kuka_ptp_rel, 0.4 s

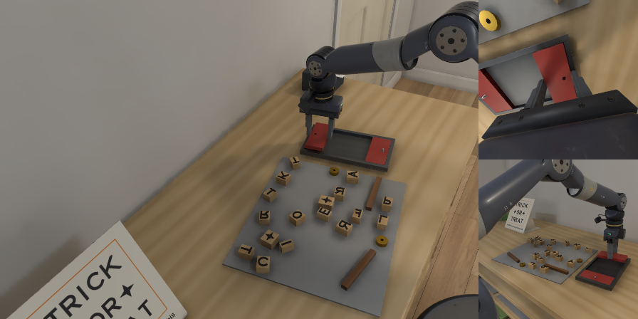R joints -3 70 40 -1 69 72, 698 30 842, 0 -1 -100, 93 36 0, 51. Torso joints 505. Camera 138 851 1553, 58 -52 -63, -71 -70 -7

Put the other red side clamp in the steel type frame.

PTP_REL {A1 -0.02, A2 0.25, A3 -0.10, A4 0.00, A5 -0.16, A6 0.03}
GRIP(42.4)
